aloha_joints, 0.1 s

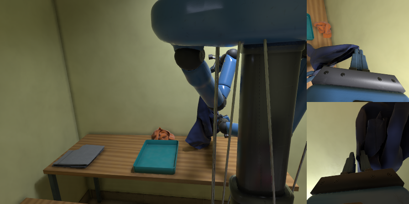R joints -36 10 71 -94 -35 74, 633 21 265, 100 0 -9, -4 91 -42, 19. L joints -29 40 101 -53 -97 -98, 671 87 591, 73 50 -47, 66 -36 66, 1. Torso joints 838. Base. Camera -696 204 746, 95 20 -25, 19 -98 -7
[-0.511, 0.705, 1.765, -0.920, -1.691, -1.709, 0.01, -0.620, 0.172, 1.242, -1.646, -0.616, 1.286, 0.21, 0.838, 0.000, 0.000, 0.000]

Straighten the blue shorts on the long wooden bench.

[-0.512, 0.705, 1.767, -0.923, -1.691, -1.711, 0.00, -0.620, 0.171, 1.243, -1.646, -0.616, 1.286, 0.21, 0.838, 0.000, 0.000, 0.000]
